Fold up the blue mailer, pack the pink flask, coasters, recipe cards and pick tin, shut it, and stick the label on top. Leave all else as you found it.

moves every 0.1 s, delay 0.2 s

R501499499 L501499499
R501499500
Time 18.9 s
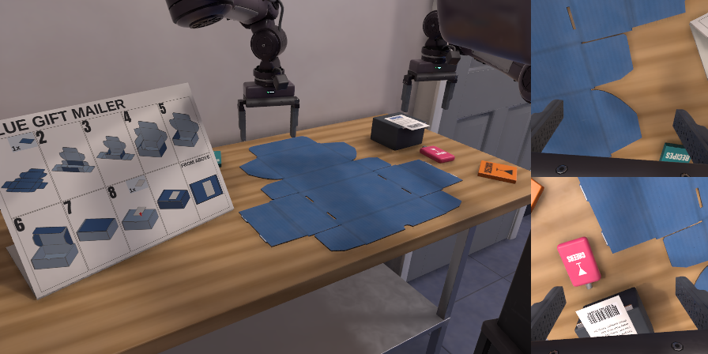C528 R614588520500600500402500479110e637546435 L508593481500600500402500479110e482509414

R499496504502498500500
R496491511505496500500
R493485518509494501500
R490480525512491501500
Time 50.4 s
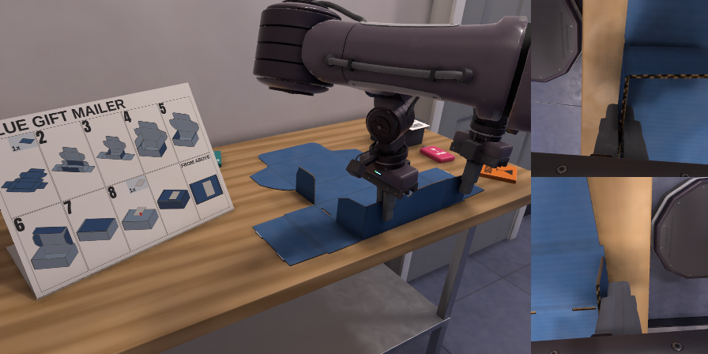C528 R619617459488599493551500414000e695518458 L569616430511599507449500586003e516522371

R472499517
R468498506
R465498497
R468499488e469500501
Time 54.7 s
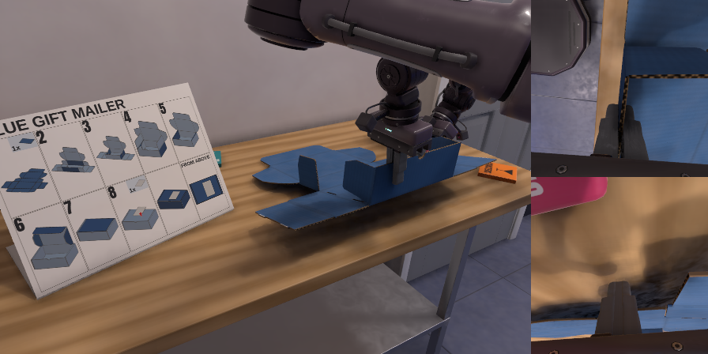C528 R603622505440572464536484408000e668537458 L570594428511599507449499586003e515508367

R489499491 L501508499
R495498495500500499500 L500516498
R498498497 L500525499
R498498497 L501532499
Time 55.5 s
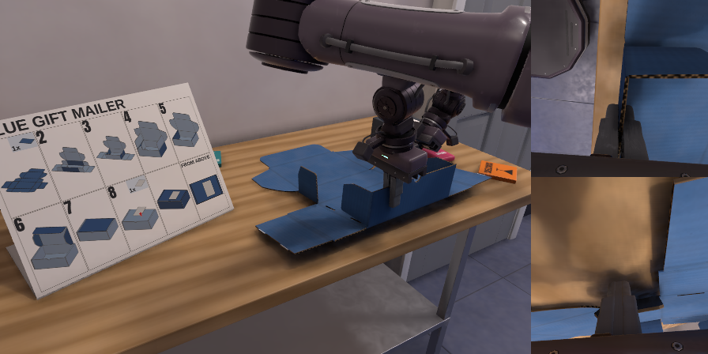C528 R596623501441573465535485408000e668537458 L570610428512599508449499586003e515518369

R493490493509499495500 L500510498
R488482490516497491500e519478505
R484481489520496489500e513477504
R483485489520495489500
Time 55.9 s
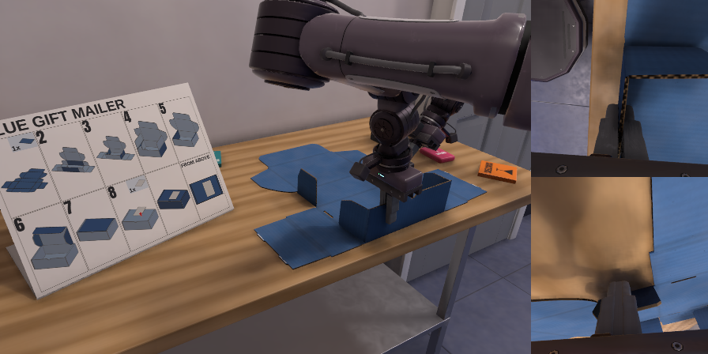C528 R594619500445579472536492407000e675532459 L570616428511599508449499586003e516520370

R482490489519495487500
R480493488518496486500
R479497487515497486500
R478502486511498486500
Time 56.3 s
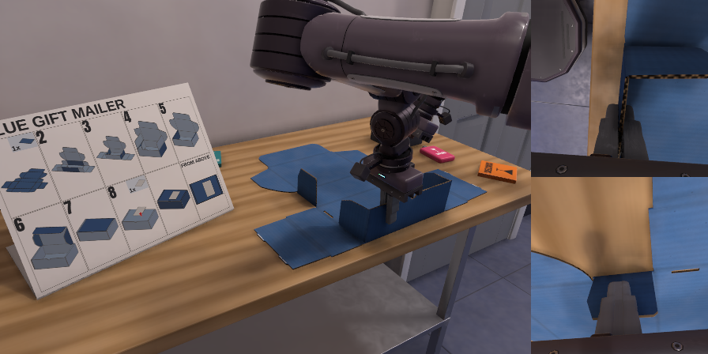C528 R586614495462592494543512410000e672525460 L570616428511599508449499586003e516520370

R479509487508499487500
R481515489506500489500
R485520491505500492500
R490521493504500494500
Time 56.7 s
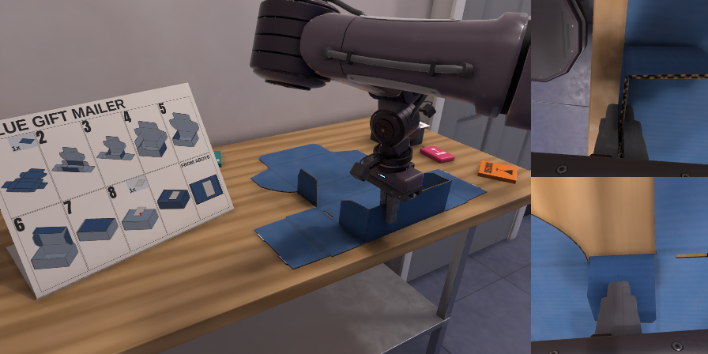C528 R577616490481598509548518414000e654524457 L570616428511599508449499586003e516520370

R495514496
R499502498500499499500
R503485501501494499500
R505470502501488498514
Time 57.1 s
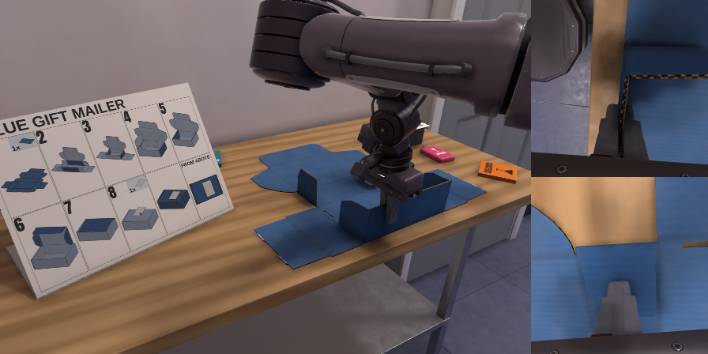C528 R573623488488598514549518415000e646527453 L570616428511599508448499586003e516520370

R507466503502481497512e505474503
R508470504502475496527
R509476504502469494500
R508481505502466493525
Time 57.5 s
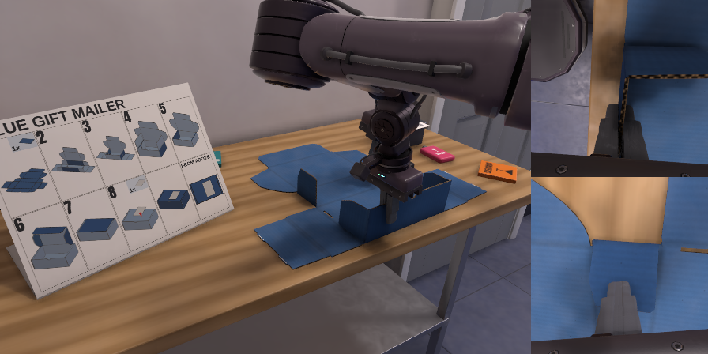C528 R575611489489598513568518429009e649516455 L570616428511599508448499586003e516520370

R508486505502464493500
R508490506502464494522
R508494507502463495500
R507496508501462495500
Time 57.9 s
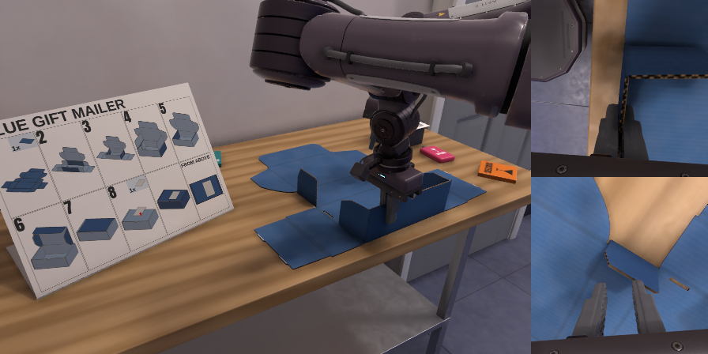C528 R578604491492599511596511473039e649509454 L570616428511599508448499586003e516520370

R507498508500464495500
R506500508500467495500e492505497
R506501506501473496500e494509499
R505501504500481498500e495507499
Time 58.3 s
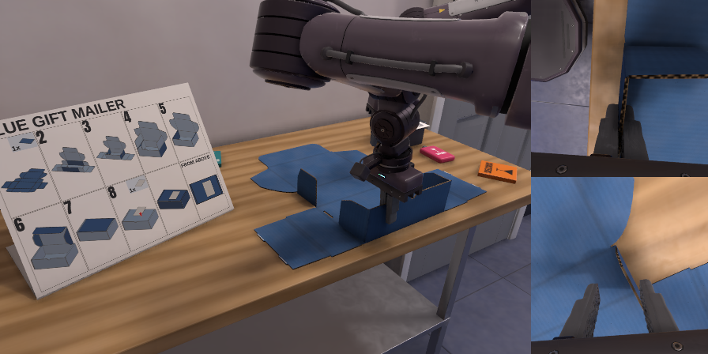C528 R581603495494599509596503528040e646508453 L570616428511599508448499586003e516520370

R503500503500490499500e496505499
hold
hold
hold
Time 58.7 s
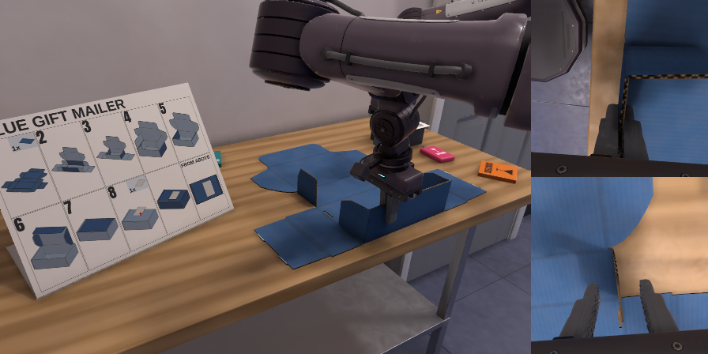C528 R582603497495600508586500551040e646509453 L570616428511599508448499586003e516520370

R501499499500500500500
R501501499500500500497
R500508500500500500507
R498516501499500499500
R496523502498499499500
R494528503499499499500e476533490
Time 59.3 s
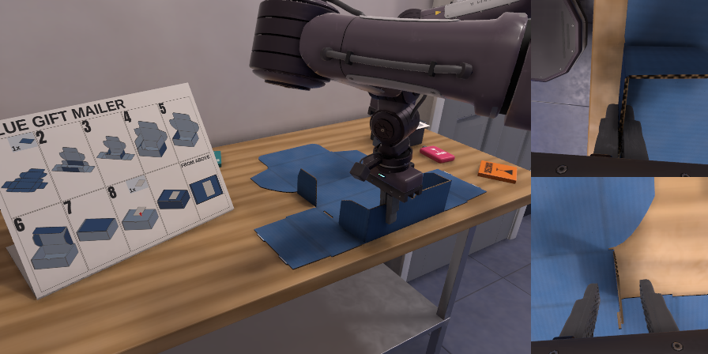C528 R582606497495600507586500551040e644512452 L570616428511599508448499586003e516520370

R495529502499500499497
R496525500
R497513499
hold
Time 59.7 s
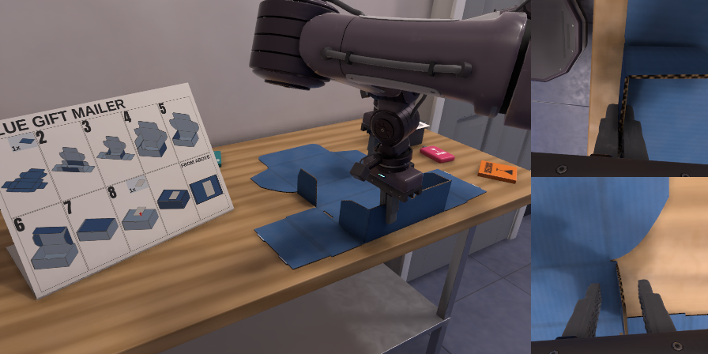C528 R580618499497600504586500551037e635524447 L570616428511599508448499586003e516520370

R502499499500499500497
hold
R502500498500500500497
hold
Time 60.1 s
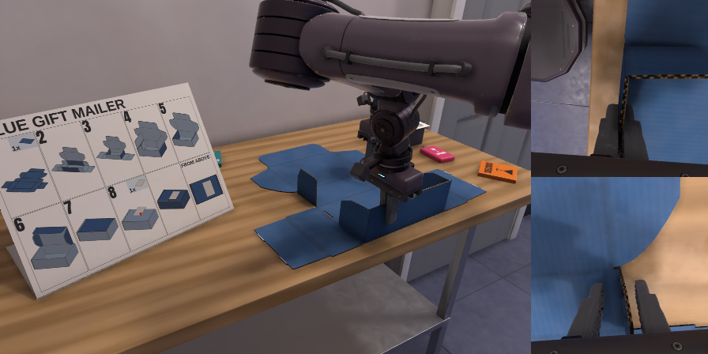C528 R579620499497600504585500552031e634525446 L570616428511599508448499586003e516520370

R502499498500500501497
hold
R502499499500500500497
hold
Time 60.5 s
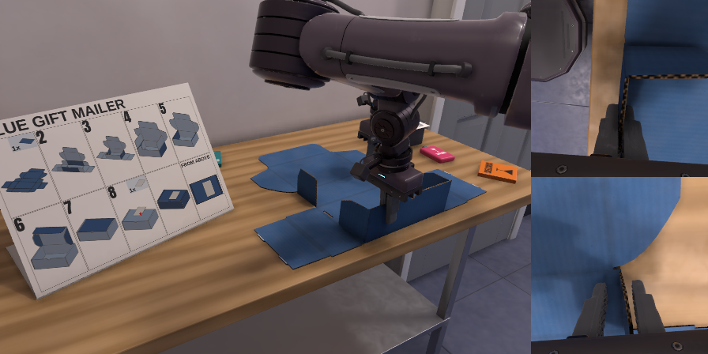C528 R579620498497600504586501552025e635525447 L570616428511599508448499586003e516520370

R501500498500500500497
hold
R502499498500500500497
hold
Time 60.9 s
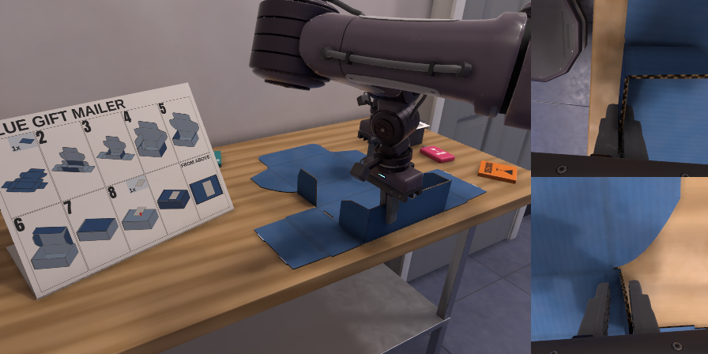C528 R579620499497600504585500552019e634525447 L570616428511599508448499586003e516520370

R502499499500500500497
hold
R502500498500500500497
hold
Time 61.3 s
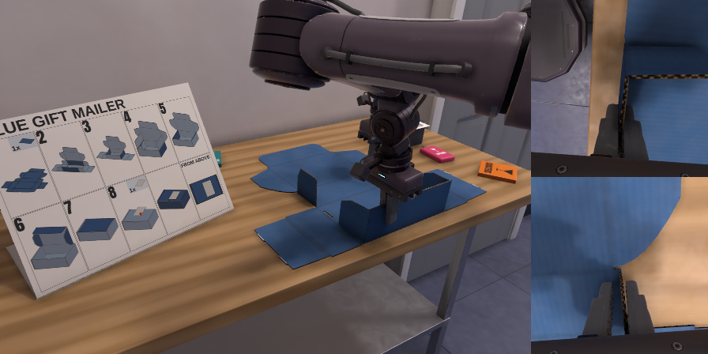C528 R579620499497600504585500552013e634525447 L570616428511599508448499586003e516520370

R502499498500501500497
hold
R501499497500500500497
hold
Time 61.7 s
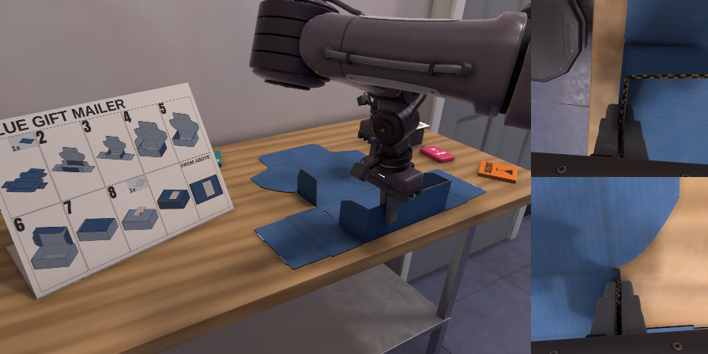C528 R579620499497600504586500551003e634525447 L570616428511599508448499586003e516520370

hold
R502499497500500501507
R504492493501500501500
R507485489502500502500
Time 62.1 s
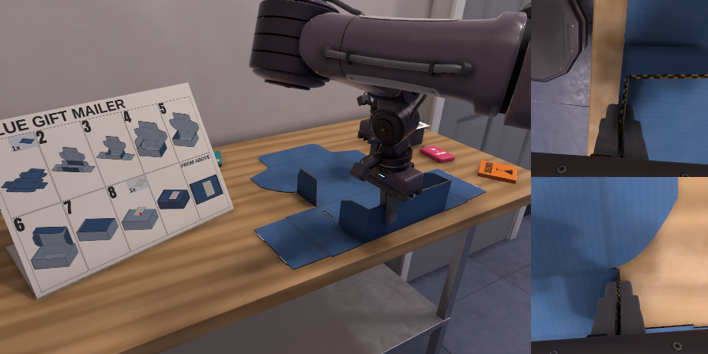C528 R579620499497600505586500551002e635525447 L570616428511599508448499586003e516520370

R509483483502499502500
R511484480502499502500
R511486477502499503507
R510489475504499504500
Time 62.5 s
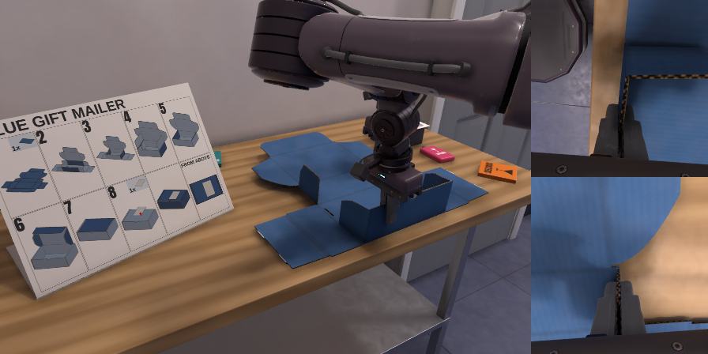C528 R582615496495599512586499551003e648516454 L570616427511599508449499586003e516520370

R510494475507498505500
R510497474509498507500
R509501475513498509500
R509504476515498510500
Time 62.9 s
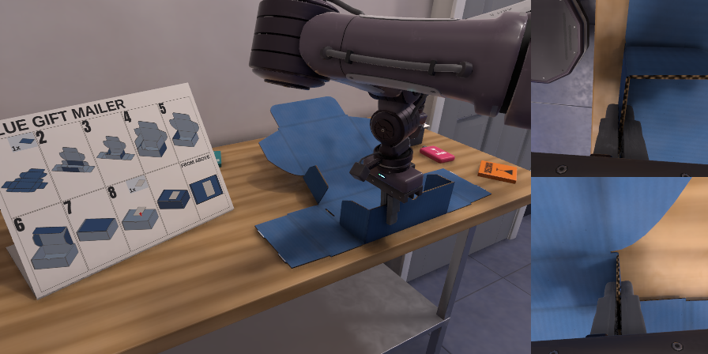C528 R586611488487596524586499551003e663512458 L570616427512599507450500587003e516520370

R508507477514498510500
R508510477511498508500
R507515480505498505500
R506519483499498501500
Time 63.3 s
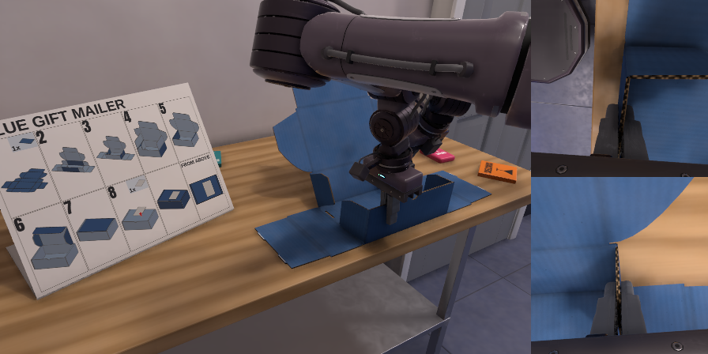C528 R591611481474585546587499550003e673513460 L570616427512599507450500587003e516520370

R504523487495498498500
R502524492494498497500e493507500
R500521496494498497500
R499516498
